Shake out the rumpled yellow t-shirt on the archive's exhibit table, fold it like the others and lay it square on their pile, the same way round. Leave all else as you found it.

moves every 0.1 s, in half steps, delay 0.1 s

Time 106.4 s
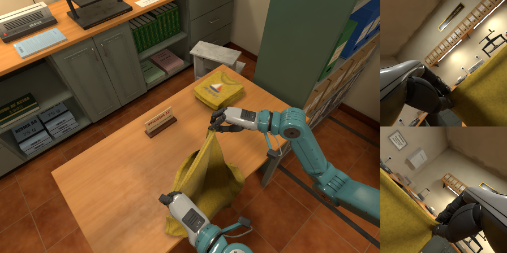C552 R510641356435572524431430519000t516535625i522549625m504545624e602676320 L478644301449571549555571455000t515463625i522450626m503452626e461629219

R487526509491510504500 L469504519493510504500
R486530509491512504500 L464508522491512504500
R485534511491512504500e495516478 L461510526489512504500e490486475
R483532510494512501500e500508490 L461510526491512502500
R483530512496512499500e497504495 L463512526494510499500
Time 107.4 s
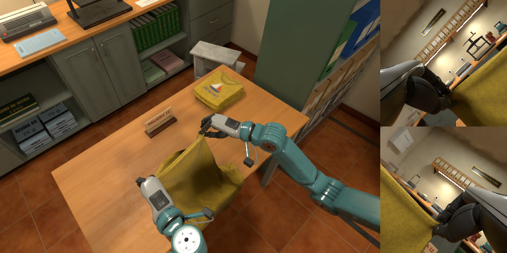C552 R502655363440574530436433538000t516535625i522549625m504545624e599679315 L460651315456575549546566440000t515463625i522450626m503452626e458628211

R479522518499510498500e492490506 L471528528497508497500
R481522518499510498500e491492504 L471528528497506497500
R482522514499510496500e488492505 L471528526499506498500
R482522514498510493500e491488510 L471530526499506496500
R482522516498508493500e489486510 L473530526497504495500
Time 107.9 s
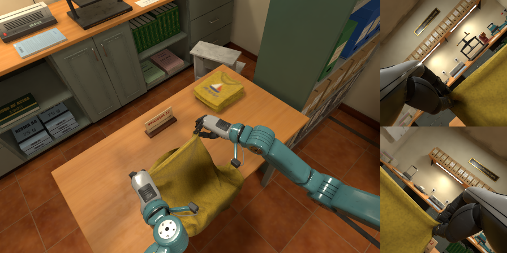C552 R497661367446577534438436545000t515535625i522549625m504545624e597676317 L453659322461578549544563436000t515463625i522450626m503453626e458631213

R482524516498506493500e489484512 L475530527495502495500
R480526516498506493500e488482514 L473532526495502495500
R481526520498506493500e487482511 L471530526495502495500
R479526520498506493500e485482511 L472530524497502495500
R479528518498506493500e485480511 L474530525497504495500
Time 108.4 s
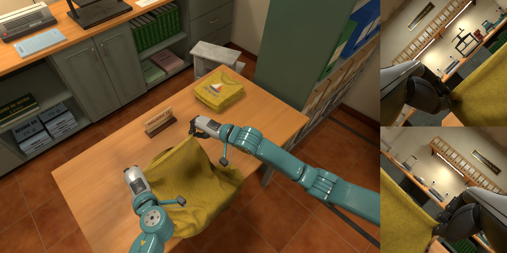C552 R492668372453581535436441550000t515535625i522549625m504545624e593672320 L446667329466582547545558432000t515463625i522450626m503453626e461633218

R479528518498506493500e484482508 L476532525495504495500
R484526517497506495500e486480509 L478530524495502495500
R486524515497504495500e489480510 L480528522497502495500
R488518516497504495500e488482507 L484522517
R488514514 L487516513499502498500
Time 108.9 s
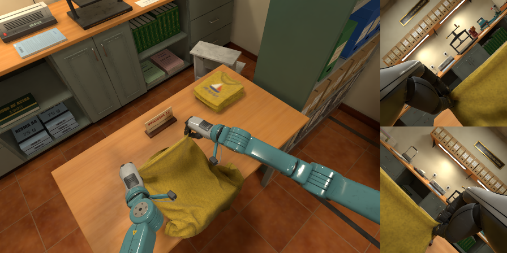C552 R488675377459584535436446555000t515535625i522549625m504545624e590667322 L441675335470584545546554429000t515463625i522450625m503453626e463634224

R489508510499502498500 L491512510
R494506507 L494508507
R497504503500502498500
hold
hold
